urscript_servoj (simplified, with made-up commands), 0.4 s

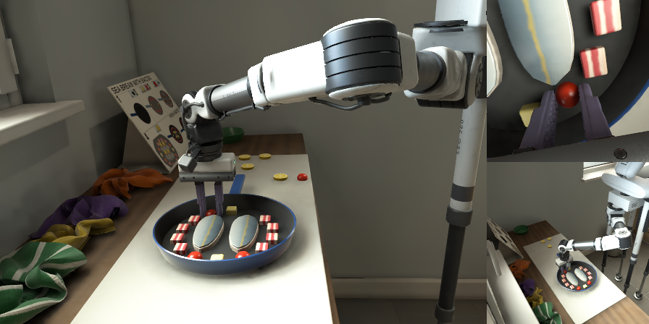R joints -59 102 102 109 83 75 -138, 713 53 33, 0 0 -100, 100 1 0, 24. Torso joints 580. Base. Camera 538 806 391, 12 -94 -31, -99 -11 -6
servoj([-1.0314, 1.7785, 1.7862, 1.9033, 1.4438, 1.3033, -2.4137])
rq_move(199)
set_torso([0.580])
set_base([0.000, 0.000, 0.0000])

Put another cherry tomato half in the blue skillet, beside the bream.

rq_move(185)
